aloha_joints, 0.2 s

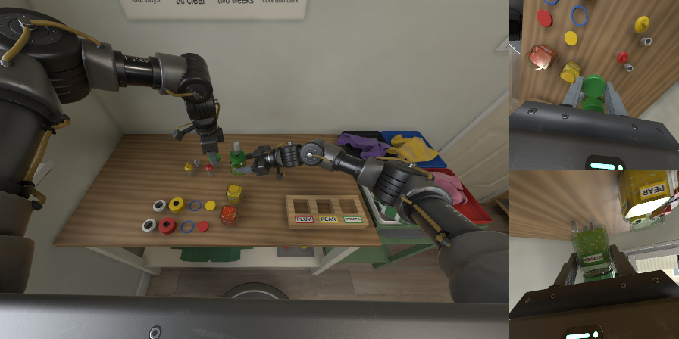R joints 59 20 -80 77 -28 8 53, 596 63 117, 17 88 -44, -98 19 -1, 58. L joints 105 15 -118 89 -66 15 86, 564 153 191, -1 0 -100, 97 23 -1, 39. Torso joints 790. Base. Camera 126 1 679, 62 1 -79, 2 -100 0
[1.834, 0.270, -2.062, 1.558, -1.156, 0.265, 1.507, 0.36, 1.037, 0.342, -1.392, 1.343, -0.483, 0.143, 0.928, 0.52, 0.790, 0.000, 0.000, 0.000]

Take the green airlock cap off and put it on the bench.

[1.737, 0.265, -2.123, 1.534, -1.066, 0.180, 1.499, 0.27, 1.036, 0.344, -1.391, 1.346, -0.481, 0.142, 0.927, 0.41, 0.790, 0.000, 0.000, 0.000]
